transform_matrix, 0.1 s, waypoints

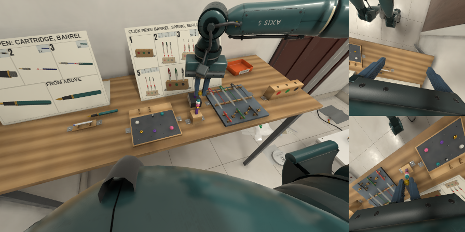R 432 -208 158, 0 0 -100, 33 94 0, 14. L 311 364 288, 0 0 -100, 0 100 0, 110. Base. Head -16 51. Camera 103 -21 478, 61 -18 -77, -28 -96 0
right matrix: -0.944 0.329 0.001 0.432 0.329 0.944 -0.004 -0.208 -0.002 -0.003 -1.000 0.158; gripper: 0.014
left matrix: -1.000 0.000 0.000 0.311 0.000 1.000 0.000 0.364 0.000 0.000 -1.000 0.288; gripper: 0.110
base: 0.000 0.000 0.000
head: -0.281 0.884

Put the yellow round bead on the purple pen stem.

right matrix: -0.940 0.341 0.005 0.432 0.341 0.940 0.001 -0.208 -0.004 0.002 -1.000 0.154; gripper: 0.000
head: -0.267 0.880
